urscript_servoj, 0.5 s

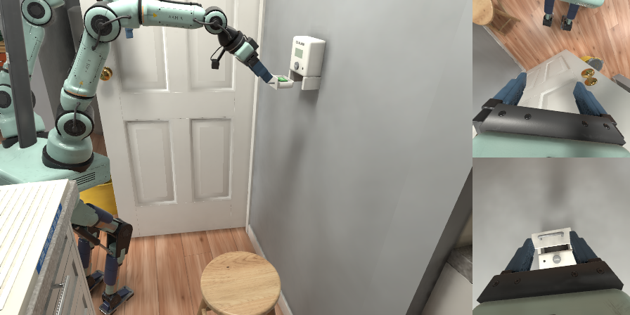R joints 36 -1 -12 75 0 40 -10, 299 -652 1141, 50 -50 -70, 70 71 0, 71. L joints -62 28 -23 48 -11 113 35, 296 -21 1210, 0 0 -100, 0 100 0, 94. Torso joints 279. Camera -623 -1067 1368, 78 42 -47, 49 -87 3
servoj([0.6347, -0.0225, -0.2159, 1.3140, 0.0008, 0.7041, -0.1667]) # right
rq_move(63) # right
servoj([-1.0804, 0.4820, -0.3994, 0.8309, -0.1952, 1.9702, 0.6195]) # left
rq_move(0) # left
set_torso([0.279])

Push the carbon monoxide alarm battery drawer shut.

servoj([0.6355, -0.0255, -0.2206, 1.3750, 0.0104, 0.6474, -0.1762]) # right
rq_move(71) # right
servoj([-1.0808, 0.4812, -0.3995, 0.8321, -0.1955, 1.9693, 0.6198]) # left
